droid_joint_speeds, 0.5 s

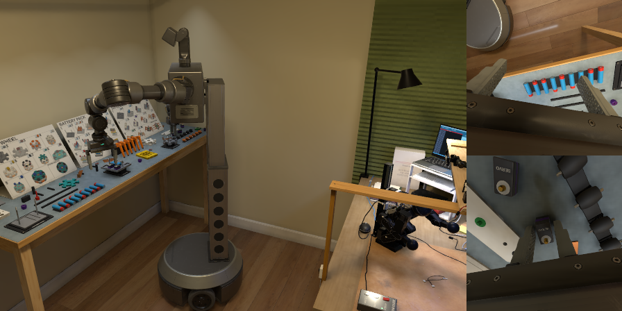R joints 86 97 -142 95 -35 -4 50, 176 -661 21, 0 0 -100, -60 80 0, 30. L joints 107 52 -124 116 -67 1 93, 450 370 203, 0 0 -100, 85 53 0, 110. Torso joints 887. Base. Camera -3 2101 900, -9 -93 -36, -100 10 0

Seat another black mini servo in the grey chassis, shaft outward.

[0.00, 0.00, -0.01, 0.00, 0.00, 0.00, 0.00, 1.00, 0.00, 0.00, 0.00, 0.00, 0.00, 0.00, 0.00, 0.00, 0.000, 0.000, 0.000, 0.000]
